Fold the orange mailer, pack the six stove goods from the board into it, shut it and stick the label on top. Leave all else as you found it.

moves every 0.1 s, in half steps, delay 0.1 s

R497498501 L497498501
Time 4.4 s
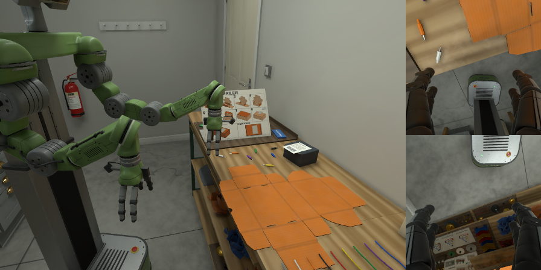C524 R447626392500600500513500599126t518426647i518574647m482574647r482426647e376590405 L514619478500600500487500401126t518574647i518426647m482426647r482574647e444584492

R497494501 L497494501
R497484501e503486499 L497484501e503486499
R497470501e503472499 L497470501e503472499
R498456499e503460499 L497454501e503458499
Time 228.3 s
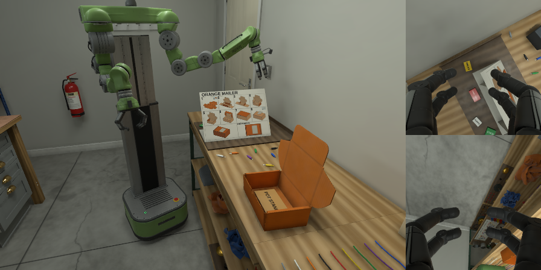C524 R421600483514597478584500554039t519472631i518528631m482528631r482472630e373562560 L598563611535594497476505403057t518536647i518464647m482463647r482536647e507537617

L525556594499482497500
L522586555498488492500
L518612516498494489500
L513626494496498488500
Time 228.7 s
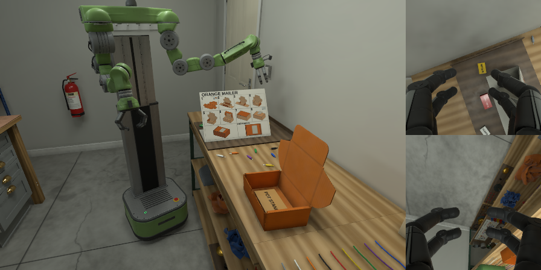C524 R421600483514597478584500554039t519472631i518528631m482528631r482472630e373562560 L604580624538593498485504401057t518537647i518464647m482463647r482536647e507546623

L512626484496500488500
L514626478494502487500
L516628475494502487500
L519628474494502487500
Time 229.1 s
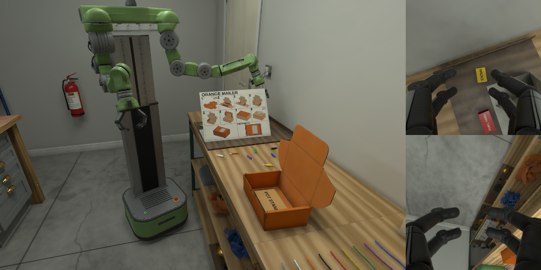C524 R421600483514597478584500554039t519472631i518528631m482528631r482472630e373562560 L608606621544589494485501401057t518537647i518464647m482463647r482536647e503559622

L518616476494502487500
L509574482
Re501498498 Le495522497
hold
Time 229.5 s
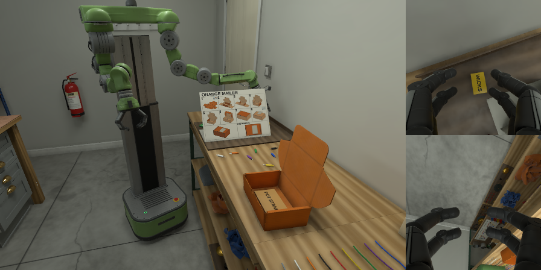C524 R422600483514597478584500554039t519472631i518528631m482528631r482472630e373561560 L611622618549587492484500401057t518537647i518464647m482463647r482536647e503565621

hold
L502534489
L506574480501498498500
L507586478
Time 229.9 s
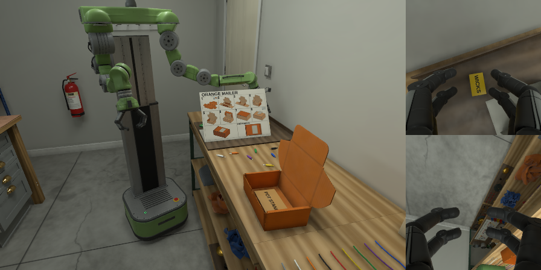C524 R421600483514597478584500554039t519472631i518528631m482528631r482472630e373561560 L611630615549587492485500401057t518537647i518464647m482463647r482536647e504567620

L504570486
L500552493499500497500
L495534497
L493514500
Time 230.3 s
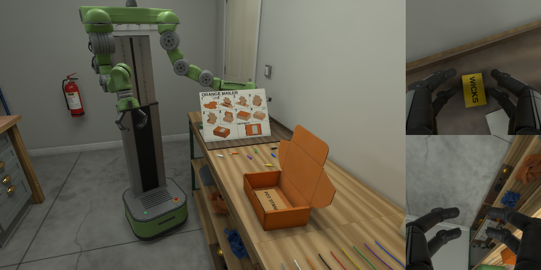C524 R422600483514597478584500554039t519472631i518528631m482528631r482472630e373561560 L612642613550586492485500401057t518537647i518464647m482463647r482536647e506568620

hold
hold
hold
L504500498t500497500i500503500m500503500r500497500
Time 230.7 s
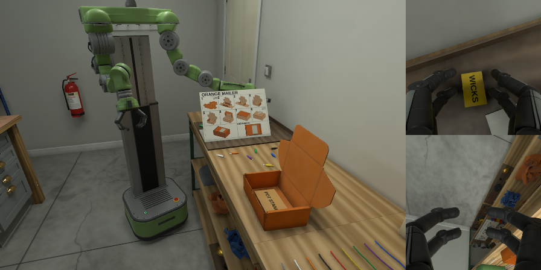C524 R421600483514597478584500554039t519472631i518528631m482528631r482472630e373561560 L612642614550586492485500401057t518537647i518464647m482463647r482536646e506568620

L507500497t500495500i500505500m500505500r500495500
L506500499t500495500i500505500
Lt500495500i500505500m500505500r500495500
Lt500494500i500505500m500505500r500495500
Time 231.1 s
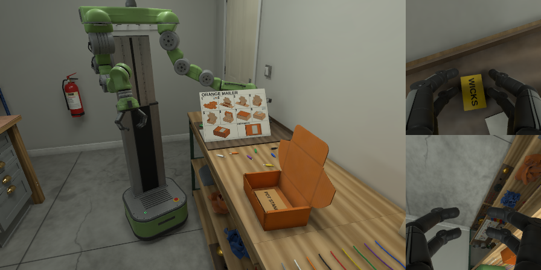C524 R421600483514597478584500554039t519472631i518528631m482528631r482472630e373561560 L613642613550586492485500401047t518531647i518468647m482467647r482532646e507567619

Lt500494500i500505500m500505500r500495500
Lt500494500i500505500m500505500r500495500
Lt500494500i500505500m500505500r500495500
Lt500494500i500505500m500505500r500495500
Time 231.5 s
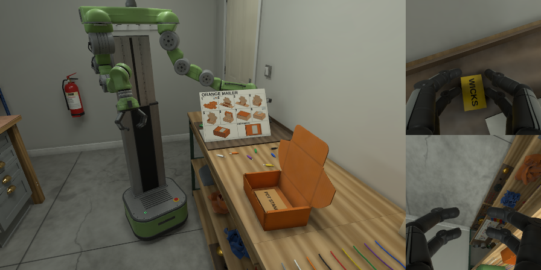C524 R421600483514597478584500554039t519472631i518528631m482528631r482472630e373561560 L613642613550586492485500401034t518524647i518474647m482472647r482528646e507567619

Lt500494500i500505500m500505500r500495500
Lt500494500i500506500m500501500r500501500
Lt500494500i500505500m500500499r500501500
Lt500494500i500506500
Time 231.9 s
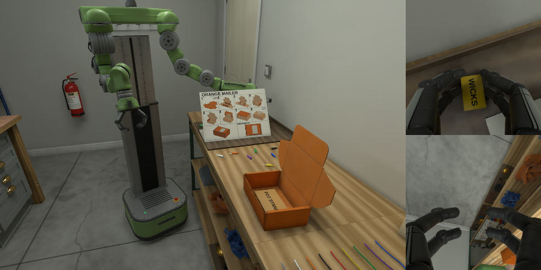C524 R421600483514597478584500554039t519472631i518528631m482528631r482472630e373561560 L613642613550586492485500401020t518516647i518480647m482473647r482527647e507567619

Lt500494500i500506500
Lt500494500i500506500
Lt500494500i500506500m500499500
Lt500494500i500506500
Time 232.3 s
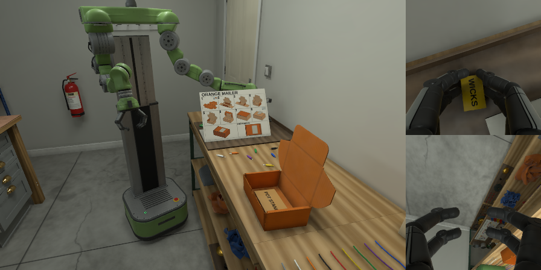C524 R421600483514597478584500554039t519472631i518528631m482528631r482472630e373561560 L613642613550586492485500401006t518509647i518487647m482472646r482527646e507567619

Lt500495500i500506500
Li500506499
Li500506499
Lt500490495i500514493m500514497r500485496
Lt500478486i500530481m500532488r500468487
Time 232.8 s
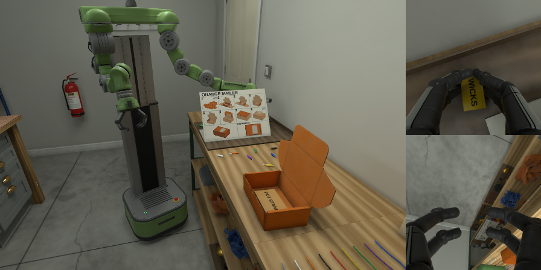C524 R421600483514597478584500554039t519472631i518528631m482528631r482472630e373561560 L613642613550586492485500401000t518505647i518492647m482471646r482527646e507567619

Lt500467477i500542466m500546476r500453474
Lt500467475i500544463m500548472r500453471
Lr500454472
hold
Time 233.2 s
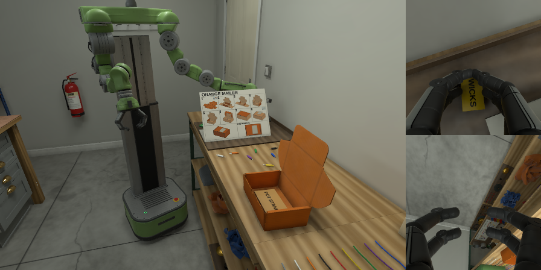C524 R421600483514597478584500554039t519472631i518528631m482528631r482472630e373561560 L613642613550586492485500401000t518502646i518494646m482474646r482522645e507567619

Lm500548473r500455473
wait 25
L498492499
L497482498
L496472502
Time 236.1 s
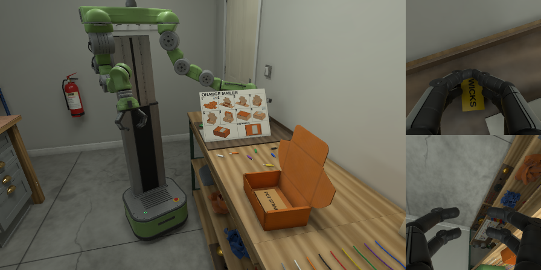C524 R421600483514597478584500554039t519472631i518528631m482528631r482472630e373561560 L613641613550586492485500401000t518502645i518493646m482474646r482523645e507567619

L495464504
L493462507
L493464507
L494478506
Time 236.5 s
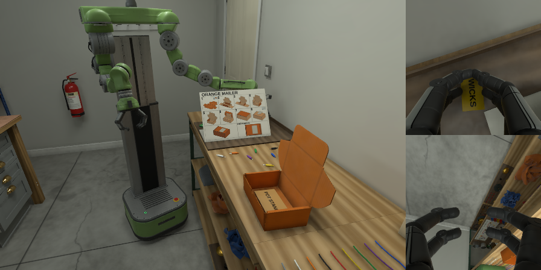C524 R421600483514597478584500554039t519472631i518528631m482528631r482472630e373561560 L612634614550586492485500401000t518502645i518493646m482474646r482523645e505567620

hold
hold
L500496500
hold
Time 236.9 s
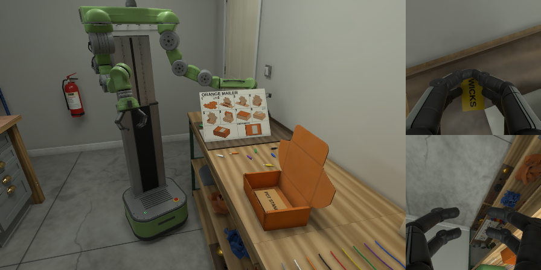C524 R421600483514597478584500554039t519472631i518528631m482528631r482472630e373561560 L612633614550586492485500401000t518502645i518493646m482474646r482523645e505567620

hold
hold
hold
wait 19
L487460513
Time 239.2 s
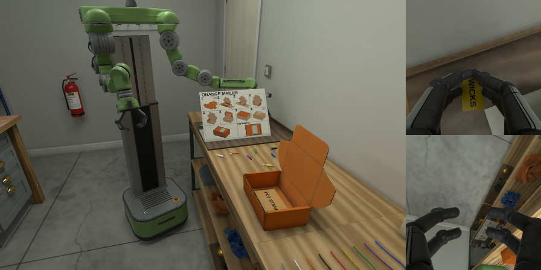C524 R421600483514597478584500554039t519472631i518528631m482528631r482472630e373561560 L612633614550586492485500401000t518502645i518493646m482474646r482523645e505567620

L479422525502500501500
L476394530502500504500
L476388530503498507500
L480384528503498509500
